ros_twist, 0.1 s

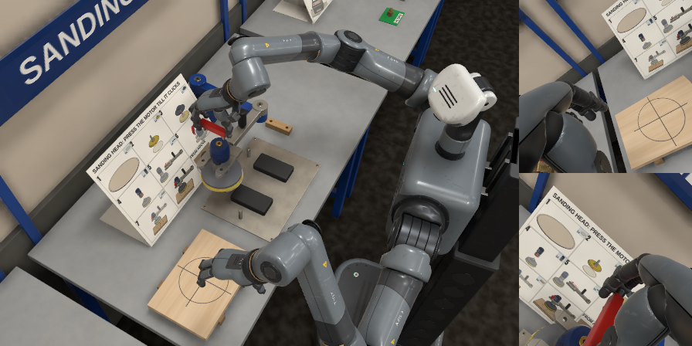R 620 96 1164, 0 -1 -100, 100 -4 0, 69, tips 17 3 124, 27 83 125, 6 94 124, -16 84 121. L 404 453 1142, 0 0 -100, -100 0 0, 96, tips 17 13 122, 29 -106 123, 6 -107 125, -18 -107 121. Base. Camera 193 858 2119, 22 -56 -80, -93 -37 1

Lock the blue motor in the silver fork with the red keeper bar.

right_twist: {linear: {x: 0.022, y: 0.066, z: -0.172}, angular: {x: 0.04, y: 0.03, z: -0.11}}
right_gripper: {position: 0.055}
right_thumb: {thumb_x: 0.000, thumb_y: 0.000, thumb_z: 0.000}
right_index: {index_x: 0.000, index_y: 0.000, index_z: 0.000}
right_middle: {middle_x: 0.000, middle_y: 0.000, middle_z: 0.000}
right_ring: {ring_x: 0.000, ring_y: 0.000, ring_z: 0.000}
left_twist: {linear: {x: 0.000, y: 0.000, z: 0.000}, angular: {x: 0.00, y: 0.00, z: 0.00}}
left_gripper: {position: 0.096}
left_thumb: {thumb_x: 0.000, thumb_y: 0.000, thumb_z: 0.000}
left_index: {index_x: 0.000, index_y: 0.000, index_z: 0.000}
left_middle: {middle_x: 0.000, middle_y: 0.000, middle_z: 0.000}
left_ring: {ring_x: 0.000, ring_y: 0.000, ring_z: 0.000}
cmd_vel: {linear: {x: 0.000, y: 0.000}, angular: {z: 0.00}}
